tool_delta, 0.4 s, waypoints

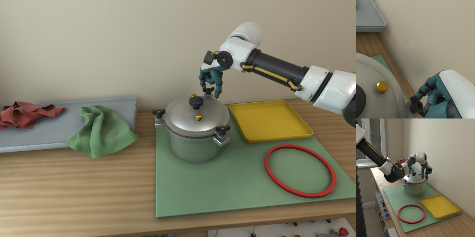R 93 378 624, 0 100 0, -55 0 84, 32, tips 15 15 124, 14 80 125, 6 44 74, -10 40 66, -22 39 60. Base. Camera 1321, -3 62 78, 100 5 0

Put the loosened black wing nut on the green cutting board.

R489516505500500500494t500506500i501499500m500500500r500500500l500500500 B500500501
